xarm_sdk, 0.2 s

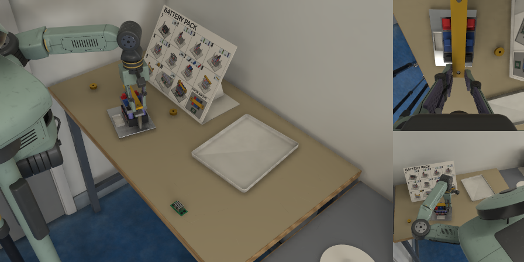R 631 43 120, 0 0 -100, 87 -49 0, 25. Base. Camera -98 -732 925, 60 44 -67, 59 -81 0
arm.set_servo_cartesian([630.7, 43.2, 120.0, -179.9, 0.0, 60.9])
arm.set_gripper_position(181)
base.move(0.0, 0.0, 0.0)

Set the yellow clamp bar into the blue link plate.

arm.set_servo_cartesian([630.7, 43.2, 118.0, -180.0, -0.1, 60.9])
arm.set_gripper_position(0)
base.move(-0.1, -0.2, 0.0)
